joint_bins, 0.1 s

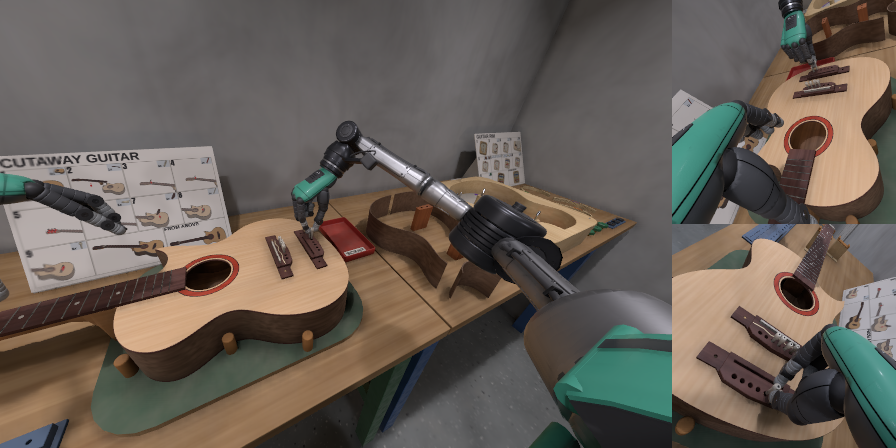R joints 88 42 -63 66 111 -94 -63, 563 -207 1007, -7 1 -100, -2 100 1, 0, tips 15 37 125, 16 56 126, 7 44 67, -10 41 59, -22 40 54. L joints 66 51 -28 105 100 -83 -9, 483 154 1102, -6 -27 -96, -53 82 -20, 96, tips 15 12 123, 21 -106 124, 4 -106 125, -13 -107 122, -28 -104 102. Torso joints 232. Base. Camera 145 -42 1304, 74 -41 -54, -45 -89 6

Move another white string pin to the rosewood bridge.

128 128 128 127 128 128 128 0 128 128 128 128 128 128 128 128 128 128 128 128 128 128 128 128 128 128 128 128 128 128 255 128 128 128 128 128 128 128 128 128 128 128 128 128 128 128 128 128 128 128
